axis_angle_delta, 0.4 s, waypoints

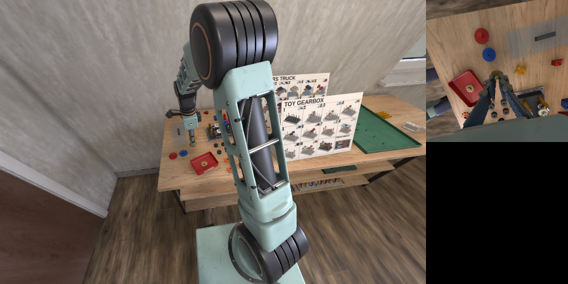R 496 160 72, 0 1 -100, 99 12 1, 10. Base. Head -8 48. Camera -2 124 605, 66 -9 -74, -14 -99 0

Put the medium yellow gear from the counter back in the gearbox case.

position: 3.1 -4.4 4.2; rotation: -0.17 0.16 0.97 2.0; gripper: 0.0
head: 0.2 -0.1
